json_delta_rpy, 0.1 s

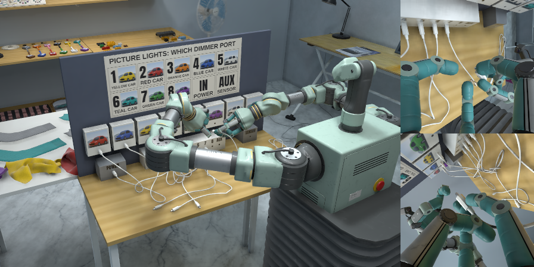R 532 129 178, 30 85 -44, -91 12 -40, 19, tips 0 28 102, 8 2 146, -15 6 150. L 560 180 192, 31 -63 -71, 31 -64 71, 28, tips 0 22 133, 19 -11 133, -19 -10 132. Base. Camera -650 927 924, 76 -46 -47, -51 -86 0

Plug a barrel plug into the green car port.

{"right": {"grip": 0.03}, "left": {"position": {"x": -2.2, "y": 2.1, "z": 2.7}}}
